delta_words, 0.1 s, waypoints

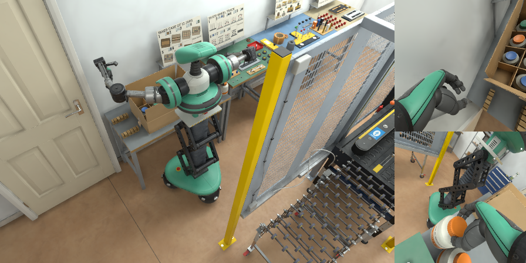R 244 1591 1843, -1 100 -6, -42 -6 -91, 48, tips 15 16 124, 24 79 125, 6 78 125, -10 41 57, -21 40 52. L -642 1383 1603, 3 97 -26, 10 -26 -96, 17, tips 15 -31 124, 24 -62 125, 6 -63 125, -10 -40 66, -21 -39 59. Base. Camera 1765, 1 78 63, 100 -1 0

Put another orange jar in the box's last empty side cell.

R left 2 up 2 tipaway 0 close 14t501524495i499488498m500488497r499501499l500500500 L near 1 tipaway 0 open 1t500500501i500500500m501500500r500500500l501500499 B500500500
